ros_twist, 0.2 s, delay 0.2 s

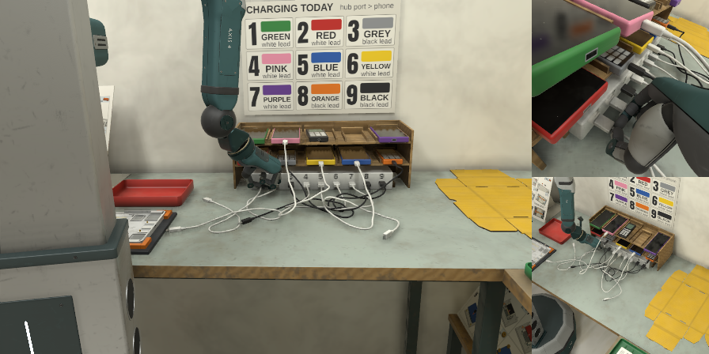R 296 -404 832, 41 6 -91, -9 -99 -10, 0, tips 18 36 107, 19 51 109, 7 45 63. Base. Camera -742 -263 1178, 95 -14 -29, -15 -99 -3

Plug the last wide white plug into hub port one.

twist: {linear: {x: 0.003, y: -0.003, z: 0.001}, angular: {x: 0.00, y: 0.00, z: 0.00}}
gripper: {position: 0.000}
thumb: {thumb_x: 0.000, thumb_y: 0.000, thumb_z: 0.000}
index: {index_x: 0.000, index_y: 0.000, index_z: 0.000}
middle: {middle_x: 0.000, middle_y: 0.000, middle_z: 0.000}
cmd_vel: {linear: {x: 0.000, y: 0.000}, angular: {z: 0.00}}
